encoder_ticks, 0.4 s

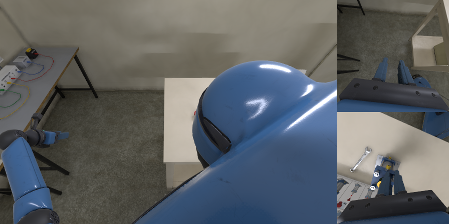R joints 95 34 71 0 -106 -78, 28 -764 168, 0 0 -100, 30 95 0, 12. L joints -10 40 60 26 -77 132, 722 10 208, 31 -48 -82, -84 -54 0, 30. Torso joints 842. Base. Head -48 52. Camera 80 -55 876, 41 -46 -79, -74 -67 0
3133,2440,2853,2047,847,1164,12,1937,2507,2733,2340,1175,3551,30,842,0,0,2048,1501,2640

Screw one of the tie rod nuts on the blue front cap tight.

3125,2430,2870,2047,842,1796,0,1936,2508,2732,2339,1176,3552,30,842,0,0,2048,1502,2640
